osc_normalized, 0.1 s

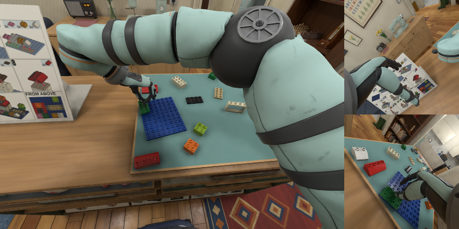R 561 26 54, 0 0 -100, 18 -98 0, 9, tips 13 37 104, 17 75 105, 3 42 105. L 504 278 332, 0 0 -100, -100 0 0, 81, tips 13 10 103, 18 -89 104, 3 -90 105. Base. Head -9 32. Camera 252 -11 345, 62 -13 -77, -14 -99 5

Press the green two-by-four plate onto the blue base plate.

[0.001, 0.002, -0.016, 0.000, 0.000, 0.000, 0.83, 0.000, 0.000, 0.000, 0.000, 0.000, 0.000, 0.000, 0.000, 0.000, 0.000, 0.000, 0.000, 0.000, 0.000, 0.000, -1.00, 0.000, 0.000, 0.000, 0.000, 0.000, 0.000, 0.000, 0.000, 0.000, 0.000, 0.000, 0.000, 0.000, 0.000]
